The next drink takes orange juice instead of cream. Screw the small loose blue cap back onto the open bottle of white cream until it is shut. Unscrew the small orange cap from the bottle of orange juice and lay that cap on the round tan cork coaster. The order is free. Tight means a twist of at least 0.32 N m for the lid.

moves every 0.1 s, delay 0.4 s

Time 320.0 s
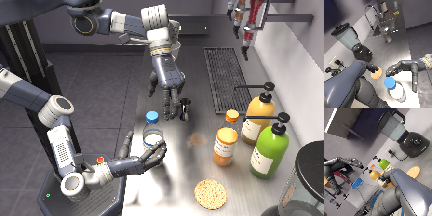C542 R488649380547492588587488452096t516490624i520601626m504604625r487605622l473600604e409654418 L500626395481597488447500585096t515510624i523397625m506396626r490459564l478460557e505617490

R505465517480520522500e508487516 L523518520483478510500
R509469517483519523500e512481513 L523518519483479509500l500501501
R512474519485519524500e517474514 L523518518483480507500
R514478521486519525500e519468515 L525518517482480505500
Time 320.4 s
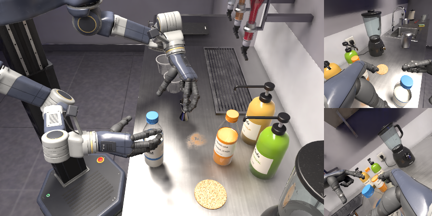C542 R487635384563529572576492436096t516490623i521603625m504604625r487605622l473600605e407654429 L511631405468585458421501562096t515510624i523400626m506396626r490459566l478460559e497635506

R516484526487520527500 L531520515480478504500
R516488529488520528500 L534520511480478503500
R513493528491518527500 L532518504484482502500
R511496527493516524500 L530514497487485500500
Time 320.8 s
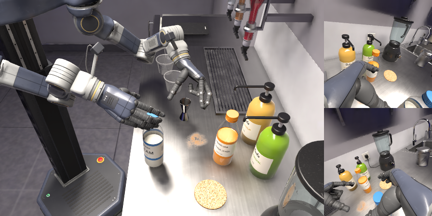C542 R490624389564562544560495420096t516490623i521604625m504604625r487605622l473600605e412646436 L521638411473568431407501537096t515510624i523400626m506396626r490459566l479461559e480654513

R509498525495514521500 L525510492489488499500
R507499523497512518500 L517507489492491499500
R505500522498510516500 L513504487494493499500
R503500521499508513500 L508503486496495499500
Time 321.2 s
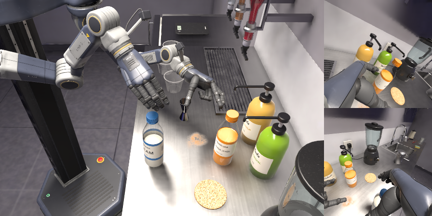C542 R497618402538592512532500405096t516490623i521604625m504604625r487605622l473600604e420629441 L538646416497541409400500503096t515510624i523400626m506396626r490459566l479461560e462667508

R502500519500507511500 L504503486497497500500
R500500514500505507500 L501501490
L499500495
hold
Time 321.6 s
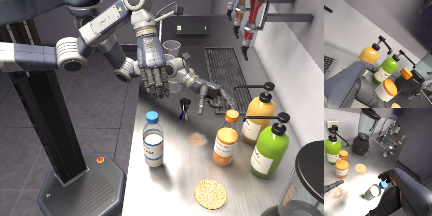C542 R500618410514599503514501401096t516490623i521604625m504604625r487605622l473600604e426610441 L547650412510530405401501490096t515510624i523400626m506396626r490459566l479461560e460670502

hold
R498500501
hold
hold
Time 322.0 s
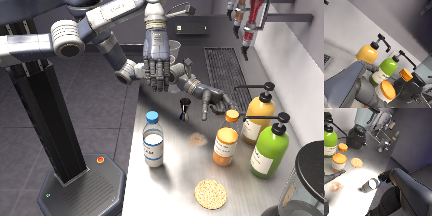C542 R501618417500600501505501400096t516490623i521604625m504604625r487605622l473601604e427597438 L549651407514526404401500486096t515510624i523400626m506396626r490459566l479461560e461670499

hold
hold
R497500499
R497500499500500501500
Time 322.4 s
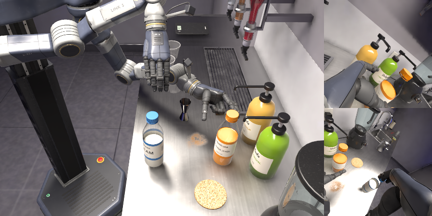C542 R501618417501600501505501400096t516490623i521604625m504604625r487605622l473601604e427597438 L549651407514526404401500486096t515510624i523400626m506396626r490459566l479461560e461670499

hold
hold
hold
hold
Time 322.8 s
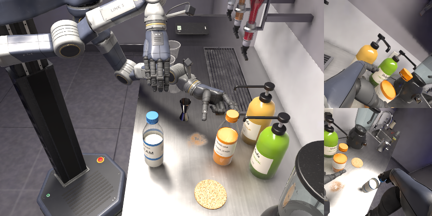C542 R501618417500600501505501400096t516490623i521604625m504604625r487605622l473601604e427597438 L549651407514526404401500486096t515510624i523400626m506396626r490459566l479461560e461670499

Li500495499r500500503l500500501
Lt500501500i499495499m499499500r499499525l501502514
Lt500502500i498495499m498498500r497474551l499490538
Lr497447550l494459546
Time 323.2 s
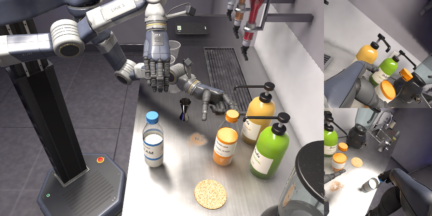C542 R501618417499600501505501400096t516490623i521604625m504604625r487605622l473601604e427596438 L549651407514526404401500486096t515510624i523400626m506396626r490459566l479461560e461670499

Lr498437527l492438528
Lt500501500r500458505l495450505
Lr501484498l499475494
Lr500494499l500490495
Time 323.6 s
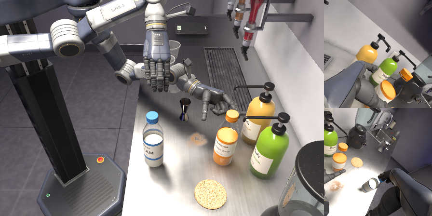C542 R501618417499600501505501400096t516490623i521604625m504604625r487605622l473601604e427596438 L549651407514526404401500486096t515511623i523395625m506395626r490461582l479464569e461670499

Ll500494497
Rr500496500 Ll499494497
Rt499499500i501501500m501501500r500476498l501489504
Rt499498500i502501500r501444479l504459502
